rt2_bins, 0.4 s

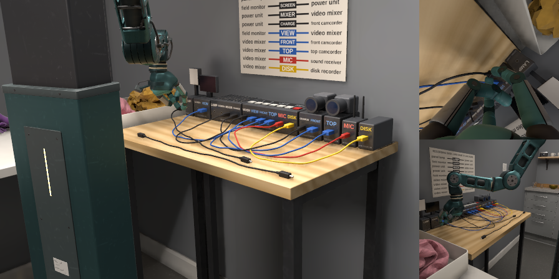R 516 206 53, 57 -7 -82, 82 -9 57, 21, tips 0 29 107, 12 7 155, -12 7 155. Base. Camera -724 -786 355, 79 55 -26, 56 -83 -5

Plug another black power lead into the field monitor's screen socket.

0 150 124 120 127 128 107 245 128 128 128 128 128 128 128 128 128 128 128 128
